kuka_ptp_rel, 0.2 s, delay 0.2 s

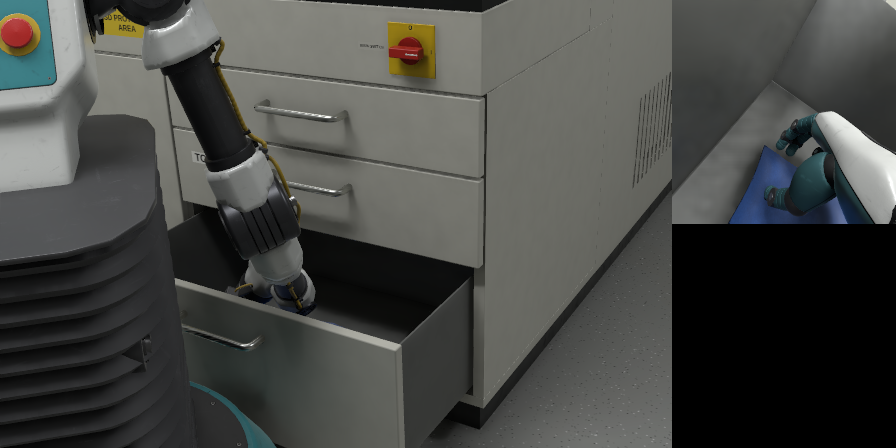R joints 18 18 54 -99 47 79, 381 -211 159, -7 11 -99, 66 75 4, 46, tips 15 16 125, 24 77 126, 6 77 125, -10 41 66, -21 39 59. Torso joints 19. Camera -1017 -198 1030, 90 -15 -41, -19 -98 -6

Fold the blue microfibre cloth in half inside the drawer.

PTP_REL {A1 0.74, A2 -0.40, A3 -1.80, A4 0.55, A5 -0.25, A6 -1.45}
GRIP(45.8)
